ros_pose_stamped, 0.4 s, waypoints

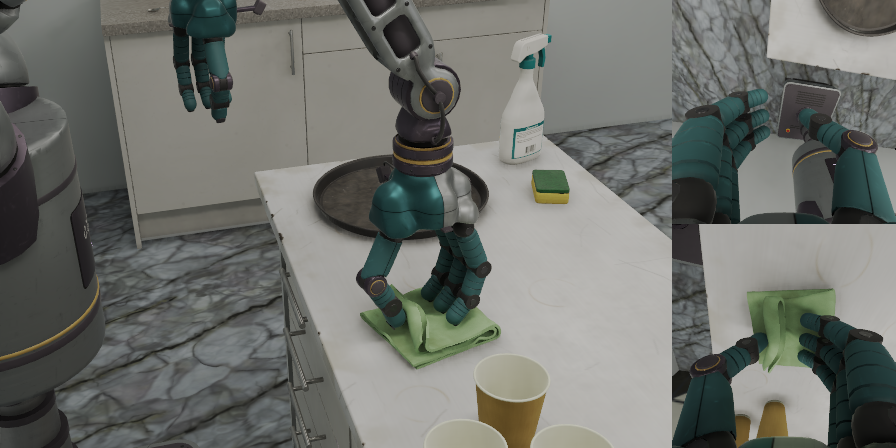R 664 -305 51, 0 0 -100, 98 21 0, 53, tips 0 -42 232, 37 39 235, 0 39 235, -37 38 235. L 434 292 193, 0 0 -100, 15 -99 0, 52, tips 0 42 232, 37 -39 235, 0 -38 234, -37 -39 235. Camera 294 -1330 783, 20 85 -48, 97 -24 -3
right_pose: {position: {x: 0.6635, y: -0.3046, z: 0.0514}, orientation: {x: 0.628, y: 0.778, z: 0.002, w: 0.001}}
right_gripper: {position: 0.0533}
right_thumb: {thumb_x: 0.0000, thumb_y: -0.0421, thumb_z: 0.2320}
right_index: {index_x: 0.0368, index_y: 0.0391, index_z: 0.2346}
right_middle: {middle_x: 0.0000, middle_y: 0.0395, middle_z: 0.2347}
right_ring: {ring_x: -0.0368, ring_y: 0.0384, ring_z: 0.2346}
left_pose: {position: {x: 0.4335, y: 0.2920, z: 0.1930}, orientation: {x: 0.997, y: 0.076, z: 0.001, w: 0.000}}
left_gripper: {position: 0.0519}
left_thumb: {thumb_x: 0.0000, thumb_y: 0.0417, thumb_z: 0.2320}
left_index: {index_x: 0.0368, index_y: -0.0388, index_z: 0.2347}
left_middle: {middle_x: 0.0000, middle_y: -0.0385, middle_z: 0.2345}
left_ring: {ring_x: -0.0368, ring_y: -0.0388, ring_z: 0.2347}

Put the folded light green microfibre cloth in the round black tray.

right_pose: {position: {x: 0.6547, y: -0.3068, z: 0.0514}, orientation: {x: 0.627, y: 0.779, z: 0.002, w: 0.002}}
right_gripper: {position: 0.0539}
right_thumb: {thumb_x: 0.0000, thumb_y: -0.0414, thumb_z: 0.2322}
right_index: {index_x: 0.0369, index_y: 0.0403, index_z: 0.2349}
right_middle: {middle_x: 0.0000, middle_y: 0.0391, middle_z: 0.2350}
right_ring: {ring_x: -0.0369, ring_y: 0.0399, ring_z: 0.2348}
left_pose: {position: {x: 0.4339, y: 0.2914, z: 0.1930}, orientation: {x: 0.997, y: 0.076, z: 0.001, w: -0.001}}
left_gripper: {position: 0.0518}
left_thumb: {thumb_x: 0.0000, thumb_y: 0.0419, thumb_z: 0.2323}
left_index: {index_x: 0.0369, index_y: -0.0390, index_z: 0.2347}
left_middle: {middle_x: 0.0000, middle_y: -0.0387, middle_z: 0.2345}
left_ring: {ring_x: -0.0369, ring_y: -0.0384, ring_z: 0.2349}
